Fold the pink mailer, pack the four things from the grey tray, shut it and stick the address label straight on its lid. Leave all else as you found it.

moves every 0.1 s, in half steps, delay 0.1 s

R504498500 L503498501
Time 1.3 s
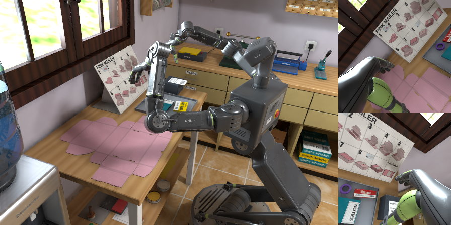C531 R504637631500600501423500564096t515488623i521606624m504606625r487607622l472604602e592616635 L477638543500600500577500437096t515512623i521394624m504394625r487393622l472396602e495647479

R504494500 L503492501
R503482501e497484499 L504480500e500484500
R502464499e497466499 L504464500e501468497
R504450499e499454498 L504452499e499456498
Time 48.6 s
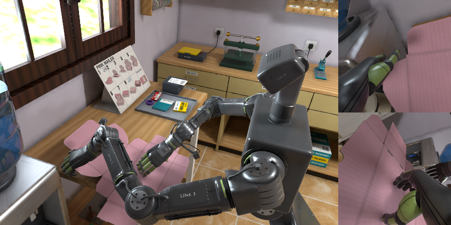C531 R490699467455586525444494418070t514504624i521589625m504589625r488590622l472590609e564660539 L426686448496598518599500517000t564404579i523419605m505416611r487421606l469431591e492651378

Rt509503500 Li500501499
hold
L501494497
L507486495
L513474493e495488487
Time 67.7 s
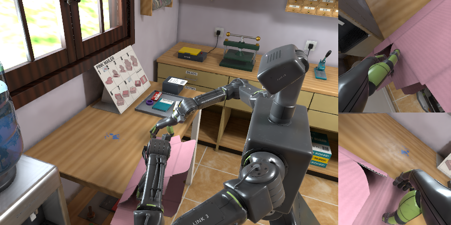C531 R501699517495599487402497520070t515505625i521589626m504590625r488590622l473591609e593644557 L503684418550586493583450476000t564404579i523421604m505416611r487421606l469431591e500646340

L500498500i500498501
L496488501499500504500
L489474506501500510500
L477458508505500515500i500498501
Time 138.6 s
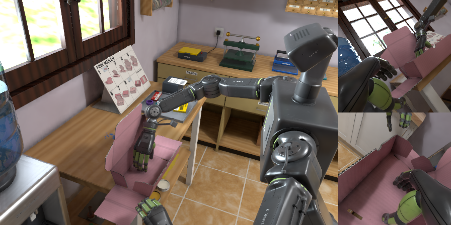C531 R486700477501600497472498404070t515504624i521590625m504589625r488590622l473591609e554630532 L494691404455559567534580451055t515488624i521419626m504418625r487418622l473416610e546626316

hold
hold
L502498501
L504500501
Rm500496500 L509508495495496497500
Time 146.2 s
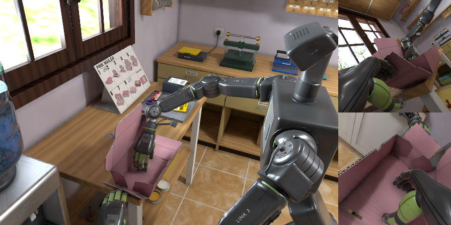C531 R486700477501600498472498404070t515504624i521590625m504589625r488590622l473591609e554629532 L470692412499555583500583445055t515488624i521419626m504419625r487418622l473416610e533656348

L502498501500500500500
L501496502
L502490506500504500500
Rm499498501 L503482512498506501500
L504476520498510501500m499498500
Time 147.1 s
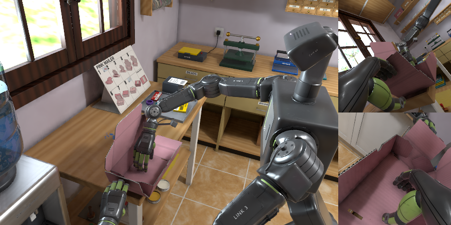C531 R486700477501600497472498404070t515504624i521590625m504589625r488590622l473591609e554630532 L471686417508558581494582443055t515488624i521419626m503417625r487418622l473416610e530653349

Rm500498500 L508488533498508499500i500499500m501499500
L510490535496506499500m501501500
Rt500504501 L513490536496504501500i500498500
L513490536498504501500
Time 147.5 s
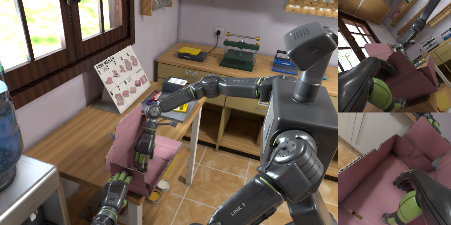C531 R486700477502600498472498404070t515504624i521590625m504589625r488590622l473591609e554629532 L472684424513559579491580441055t515488624i521419625m504417625r487418622l473416610e527652352

L513494536498506501500
L513494538i501497500
L514496540496504501500
Rm500499501 L511498538496508501500
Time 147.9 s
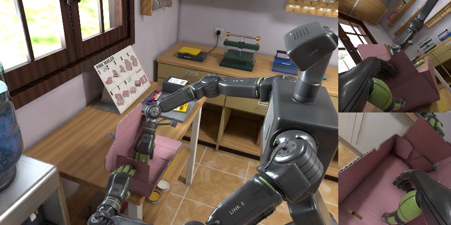C531 R486700477502600498472499404070t515505625i521590625m504589625r488590622l473591609e553629532 L475683431515560578488580441055t515488624i521419625m504418625r487418622l473416610e527653353

L509498539494512502500i500497500
L509500533494510502500
Rt501504500 L507500525496506501500i500496500
L506500515498504501500
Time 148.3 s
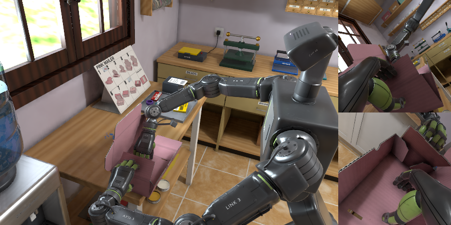C531 R486700477502600498472499404070t515505625i521590625m504589625r488590622l473591609e554629532 L477683438520563575483578439055t515488624i521419625m504418625r487418622l473416610e524652358

Rm501499501 Li500497500
Rt500503500
hold
Rm500499501 L501502502498500501500
L498504501498502501500i500499500
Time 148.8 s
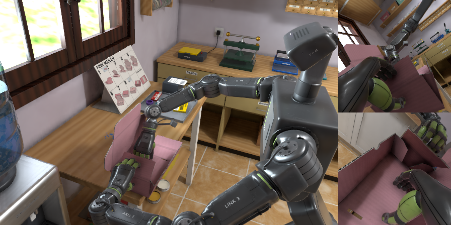C531 R486700477501600498472498404070t515505625i521590625m504589625r488590622l473591609e554629532 L477682439521563575483577439057t515488624i521416625m504418625r487418622l473416610e524652359

Rt500503500 L496504501496506501500i500500501m500501500
L495508506492508502500i500501501
Rt500503499 L496512509490510503500i500502500
L499516511487508504500i500503500m499503500
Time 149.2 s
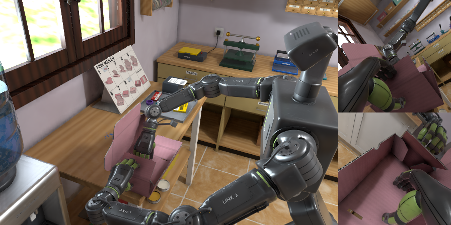C531 R486700477501600498472498404070t515505624i521590625m504589625r488590622l473591609e554629532 L476684439524566572479575438058t515488624i521416626m504416625r487418622l473416610e521650363

Rt500502500 L500518513485506506500
L501518510485504506500i500501500
L502520508483502505500m499504500
Rm500499500 L504522507483502505500
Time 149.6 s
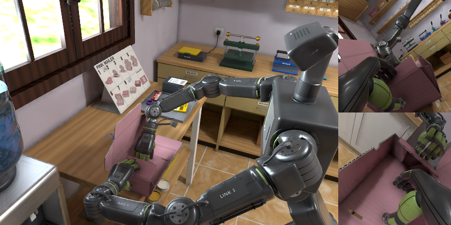C531 R486700477501600497472498404070t515505624i521590625m504589625r488590622l473591609e554630532 L476686440524572565473569433057t515488624i521417626m504416625r487418622l473416610e519648367

L505524509485502504500i500502500
L505524509m500507501
Rm500500501 Li500504500m500507502
Lm500508502
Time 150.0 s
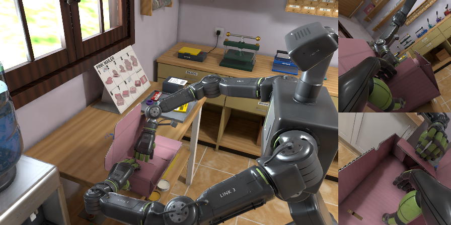C531 R486700476501600498472498404070t515504624i521590625m504589625r488590622l473591609e554630531 L475686440523575562471566430058t515488624i521416625m504415624r487418622l473416610e518647367

hold
R507512502t501508501i500495500m500495501r500494500l500495500 Li499504499m499508502
R507496502t501507500r500490500l500495500 Li499504499m499509502
R508478500i500495500m501495500r500495500l500497500 Li499504500
R510452497500500500500t500504500i500495500m501495500r500496500l499502499 Lm499509502
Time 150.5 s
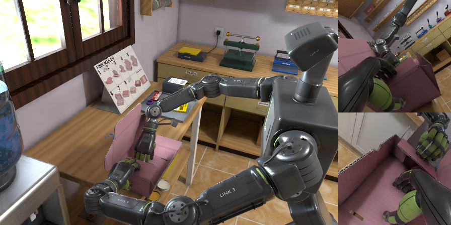C531 R487699477502600498472499404060t515510624i521585625m503585626r488582622l474583611e554629532 L475686441523575562471566431058t515488624i521418625m504415625r487418622l473416610e518647367

R513434496499502502500t500503500i500495500m500495499r500498500l499503498 Lm499511501
R516436499492506507500t500512499i500494500l499499498e521468538 Li500505500m499512501
R522446504484510509500t500502500i500498500m500498500l499504498
R529456513478512509500t500510499i500494500m500496500l499499498 Lm500513500
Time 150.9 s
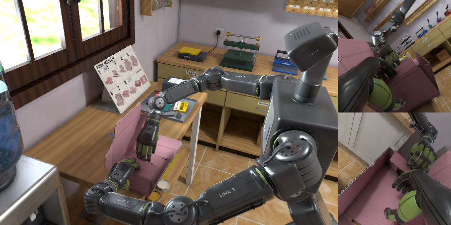C531 R490687476498600494470494405046t515518624i521579625m504580625r488580622l473582611e556623538 L475686441523575562471566431057t515488624i520418625m503415626r487418622l473416610e518647367

R533460520474514512500t500496500i500501500m500500501
R540468524472514512500m500501500 Li501504500m500514499
R545474525472514512500t500494501
R545484525474514512500 Lm500514499
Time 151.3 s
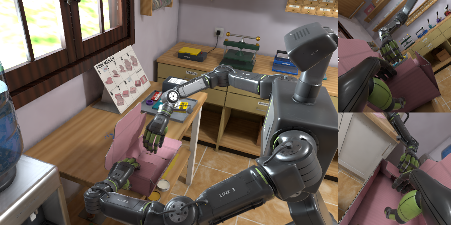C531 R497679479488596476462473412048t515516624i521579625m504579625r488580622l473582609e569624550 L475686441523575562471566431057t515488624i521419625m504416626r487418622l473416610e518647367

R547490524474514512500 Lm500514499
R555496526475514514500e588522537 Lm500515499
R564498525477516515500
R567500524477516515500
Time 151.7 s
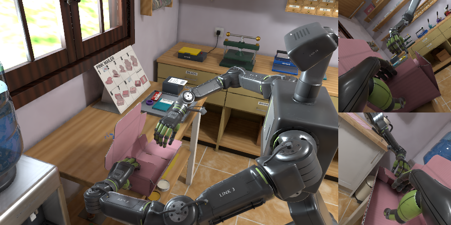C531 R508676483475589461456454423050t515514625i521579625m504580625r488580622l473582609e587629559 L475686441523575562471566431056t515488624i521419625m504416626r487418622l473416610e518647367

R567502522475514515500 Lm500515499
R558502521475514515500
R547506518477514513500 Li500502500m500516498
R526518511482512511500
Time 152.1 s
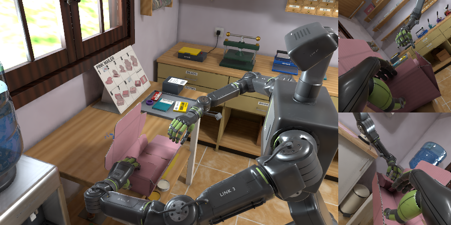C531 R520676488461577450454437438050t515514625i521579625m504580625r488580622l473582609e609636563 L476686441523575562471566431056t515488624i521419625m504417626r487418622l473416610e518647368

R508530506490508507500e536550479
R497540505495504504500
R495544504 Li501501500
R496530501e504528484
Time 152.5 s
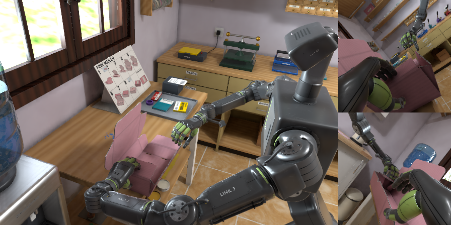C531 R522683489454572447454430445050t515514625i521579625m504580625r488580622l473582609e619646559 L476686441523575562471566431055t515488624i521420625m504417625r487418622l473416610e518647368

Li501500500m501516498
hold
Li500500501
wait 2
R498500501 Li500499500
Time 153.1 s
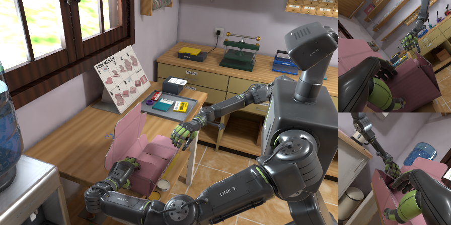C531 R522685489454572447454430445050t515514625i521579625m504580625r488580622l473582609e619649557 L475686441523575562471566431056t515488624i521419626m504417625r487418622l473416610e518647368

R496500501 Lm500517498
hold
hold
hold
R492498502
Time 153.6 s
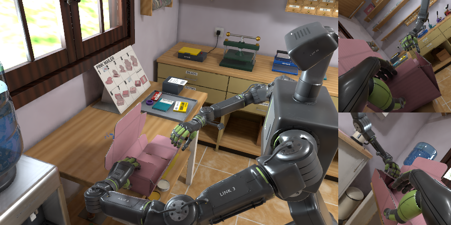C531 R521685489454572447454430445050t515514625i521579625m504580625r488580622l473582609e619649557 L476686441523575562471566431056t515488624i521418626m504417625r487418622l473416610e518647368

R483498507
R474498510503502497500e480506497 Li499500500
R465498510507502494500
R460494507510502491500
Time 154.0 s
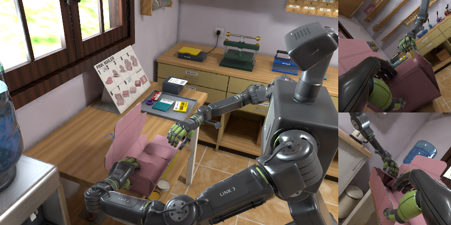C531 R517685491455573449453432444050t516514625i521579625m504580625r488580622l473582609e616650557 L476686441523575562471566431056t515488624i521418626m504417625r487418622l473416610e518647368

R457492502510502491500
R457492496510502491500t498500500 Lm501517498
R459492489510502491500 Li500500499
R461492482510502493500t497500499 Lm501518498
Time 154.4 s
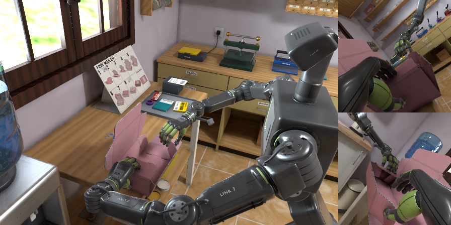C531 R509684491460580455448440440051t517514625i521579625m504580625r488580622l473582609e607646558 L476686441523575562471566431056t515488624i520418626m504417625r487418622l473416610e518647368

R464492477510502493500t497501499 Li501500500m500518498
R467492472510500493500
R472494469508498493500t498503500
R480498466505496494500t499503500
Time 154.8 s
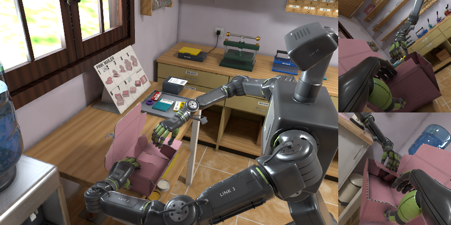C531 R502683486464585461444447436052t514512624i521579625m504580625r488580622l473582609e595640558 L476686442523575562471566431056t515488624i521418625m504418625r487418622l473416610e518647367

R488500466503492497500e462490490
R493502462502490499500t500503500
R497504461500488500500t501503500
R503504462500488500500 Li499501500
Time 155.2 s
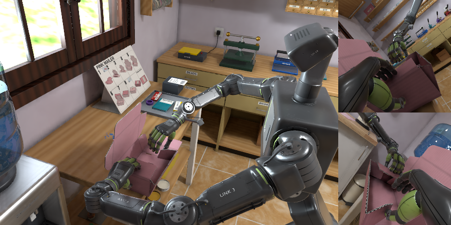C531 R499683478469586461447450432050t513514624i521579625m504580625r488580622l473582609e586637556 L476686442523575562471566431056t515488624i521418625m504418625r487418622l473416610e518647367

R510506464500488500500t502502500
R513504471500490500500
R511504480500494500500 Li500501500
R507502490500496500500
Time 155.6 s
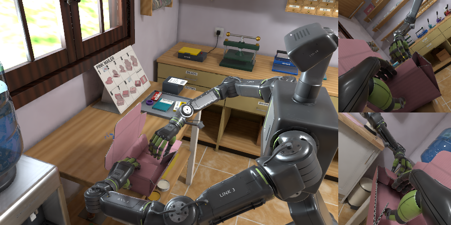C531 R501685472472587459453450427050t514515624i521579625m504580625r488580622l473582609e583640554 L476686441523575562471566431056t515488624i520418625m504417625r487418622l473416610e518647367

Rt502501500
Lm501519498
Rt502501501
hold
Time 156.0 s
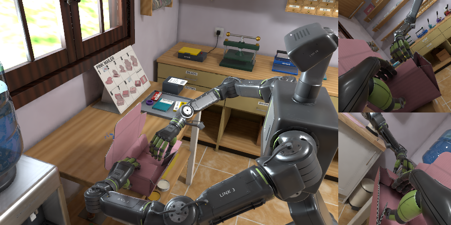C531 R502685471473587458454450427049t515515624i521579625m504580625r488580622l473582609e583640553 L475686442523575562471566431056t515488624i521418625m504418625r487418622l473416610e518647367

R505500494
R510502491500498500500t501500500 Li501501500
R508502493 Lm500519497
hold
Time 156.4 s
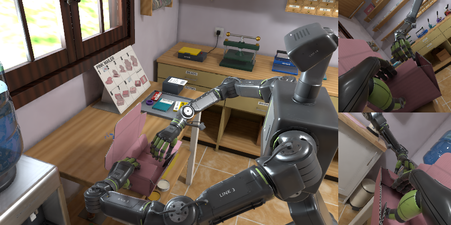C531 R503685470473587458454450426049t515515625i521579625m504580625r488580622l473582609e583640553 L475686442523575562471566431056t515488624i521418625m505418625r487418622l473416610e518647367

Li500501500
hold
R499498502t500506499i500494500m500494500r500494500l500493500
R493490512500504500500t500512499i500488500m500488500r500488500l500487500
R486478525500510500500t500512500i500488500m500488500r500488500l500487500
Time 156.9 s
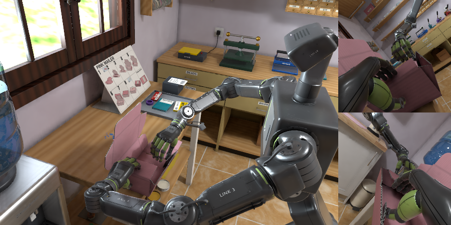C531 R503685470473587458454450426047t515516625i521578625m504578625r488579622l473580609e583641553 L475686442523575562471566431056t515488624i521418625m504418625r487418622l473416610e518647367

R485466536501516498500t500501500i500499500m500499500r500494500l500496500e503456518
R488460537502522493500t501508498i500496499m500498499r500495500l500497500 Li499500500
R491462534503526489500t502520494i499489497m500494498 Lm500518497
R498470528504526486500t503531489i499482495m500490497e481390514
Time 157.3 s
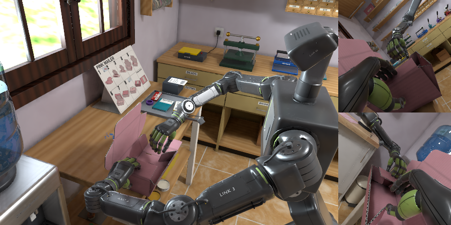C531 R500679476470588462445452432029t515526624i521569625m504570625r488567622l473569609e583632557 L475686442523575562471566431055t515488624i521419625m504418625r487418622l473416610e518647368

R499480534502526485500t503525490i499486496m500492498
R499488538497526484500t499486505i501507503m500503502 Lm500518498
R497498547497526482500t498481507m500504503e520486511
R495502556494528481500m500503502
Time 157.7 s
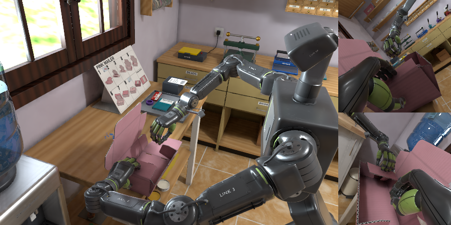C531 R499675484473591468428459443000t517547618i520558623m504561623r488565622l473567609e582614559 L476686442523575562471566431056t515488624i520418625m504418625r487418622l473416610e518647367

R493502562492528479500 Li501500500
R492504565492528479500
R490504565494528479500
R487506562494526481500
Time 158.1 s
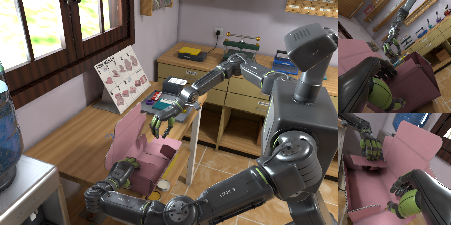C531 R498676497480593469413468462019t515530624i521564625m504564625r488565622l473567609e587613562 L476686442523575562471566431056t515488624i521418625m504418625r487418622l473416610e518647367

R486506558493526481500
R483506551493528481500
R482510545491528484500e493492498
R483518542490528486500
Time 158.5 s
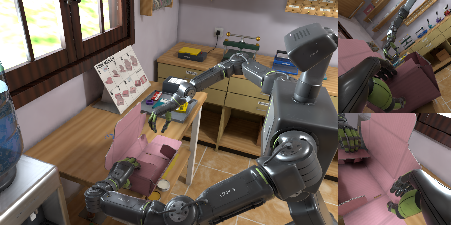C531 R496677509487593467404480482020t515530624i521564625m504564625r488565622l473567609e589613562 L476686442523575562471566431056t515488624i521418625m504418625r487418622l473416610e518647367

R481528541488530487500
R478534538488530487500
R475536534486530489500
R475538530486530489500
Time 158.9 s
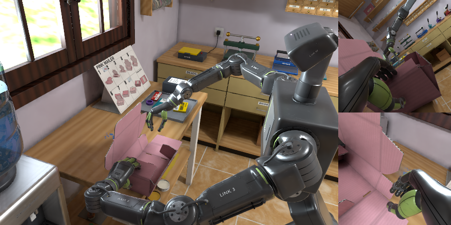C531 R492683518489591461401490505020t515530624i521564625m504564625r488565622l473567609e586614561 L476686442523575562471566431056t515488624i521418625m504418625r487418622l473416610e518647367

R471538517489524491500 Lm500518498
R463536494494516493500 Li499501500
R464526475497510497500
R473512466499504498500
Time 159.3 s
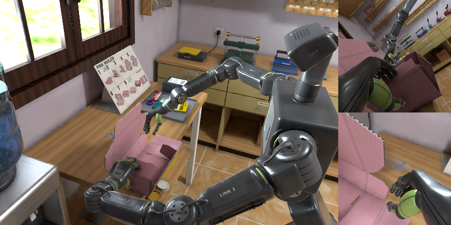C531 R485691521488589455403498523020t515530624i521564625m504564625r488565622l473567609e580618558 L476686442523575562471566431056t515488624i521418625m504418625r487418622l473416610e518647367

R485502471
hold
R501500498
Re498494499 Li501500500m501518498
